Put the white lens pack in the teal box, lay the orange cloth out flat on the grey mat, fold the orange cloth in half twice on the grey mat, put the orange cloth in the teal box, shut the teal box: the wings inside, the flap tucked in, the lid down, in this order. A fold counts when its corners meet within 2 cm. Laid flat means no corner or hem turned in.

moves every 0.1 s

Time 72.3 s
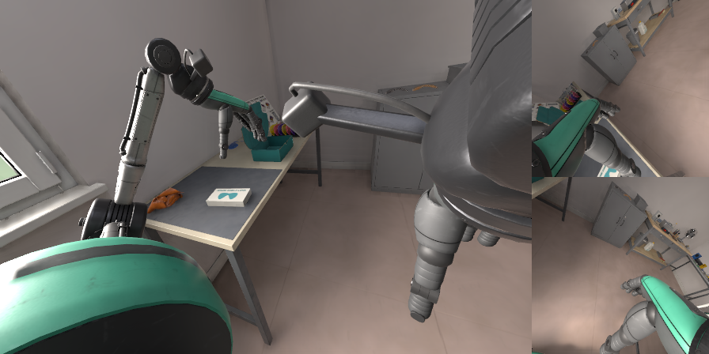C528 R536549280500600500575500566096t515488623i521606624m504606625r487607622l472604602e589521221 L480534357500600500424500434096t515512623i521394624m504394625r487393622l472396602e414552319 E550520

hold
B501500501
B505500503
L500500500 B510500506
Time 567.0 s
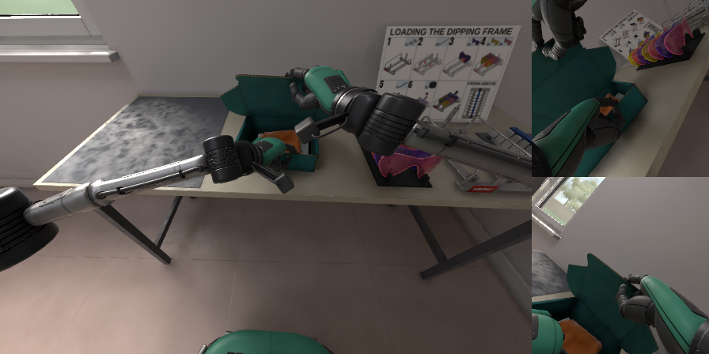C548 R519550350477571566477430567000t533578594i529609621m505540564r490538559l478537554e611545263 L507589336517595526448531420000t532422595i529389621m505460564r490463558l478463555e405559278 E503534

R501505503505497502500 L501501496i501507502
R502505504505497502500 L500501496499502500500
R502505505505497502500 L500502495i501506502
R503505506505497502500 L501502495e498497500
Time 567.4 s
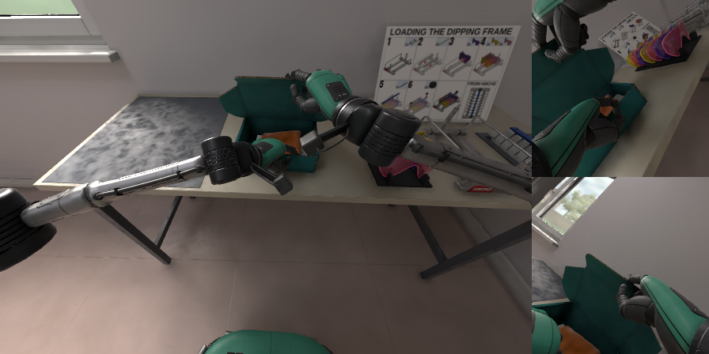C548 R519551351471564571476424560000t533578594i529608622m505540564r491538559l478537554e612549261 L507588334518595526447531421000t532422595i529390621m505460564r490463558l478463555e404559278 E503534

R503504508505496502500i499497501 L501502495
R504504509505496502500 L501501495500502501500
R504504509504496502500r499500500 L501501495
R504504510502495501500 L501502494500502500500i501508503
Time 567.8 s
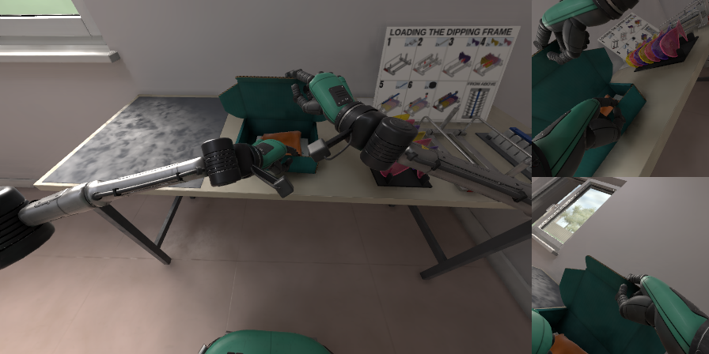C548 R519551354465558574475418552000t533578594i529609621m505540564r490538559l478537554e613552259 L508588333517595525447531421000t532422595i528389621m505460564r490463558l478463555e404558278 E503534

R504504510501494501500 L501502494500502500500
R504505509500495501500 L501502494
R505504508500496501500 L501503496500502501500i501509503
R505503508500497500500i498495503 L501503496
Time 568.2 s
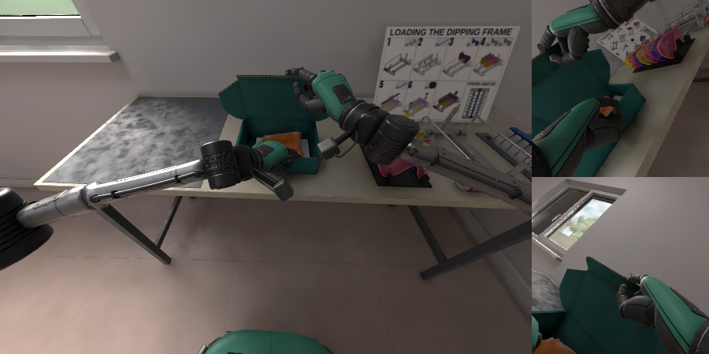C548 R520551357459555572473417548000t533578594i529611621m505540564r490538558l478537554e613553258 L508588332518595526446531422000t532422595i529388621m505460564r490463558l478463555e403559278 E503534

R504504507500498500500 Li501510503
Rr500500501
hold
hold
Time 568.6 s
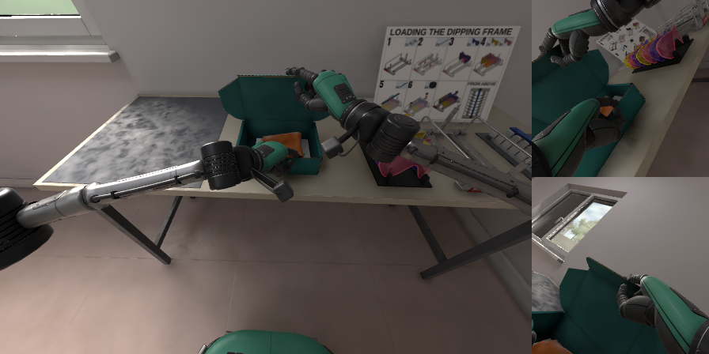C548 R520552358457555572472416547000t533578594i529613620m505540563r490537558l478537554e613553258 L508588331518595526445531422000t532422595i529390621m505460564r490463558l478463555e403559278 E503534

Li501510503
Ri498492503m500500501 L500502498
Ri498491504r501501501 Li500509504
Ri498490504 Li500509504
R502503504
